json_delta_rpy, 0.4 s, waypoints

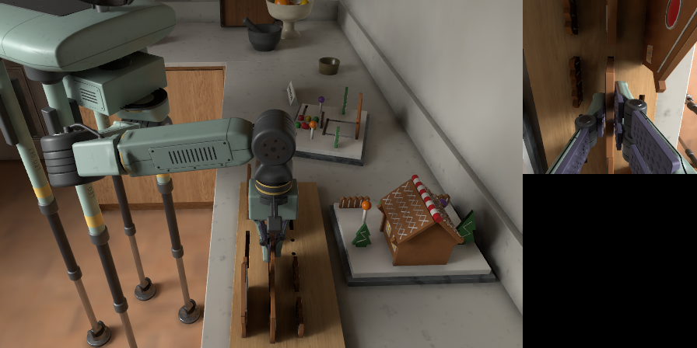R 698 -157 100, 0 0 -100, -85 -53 0, 8. Base. Camera 977 -648 682, -43 69 -59, 85 53 0

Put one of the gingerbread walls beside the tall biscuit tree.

{"arm": {"position": {"x": 14.0, "y": 65.4, "z": 45.6}, "rotation": {"roll": 0.0, "pitch": 0.0, "yaw": 7.8}}, "base": {"forward": 0.0, "left": 0.2, "turn_left": 0.0}}
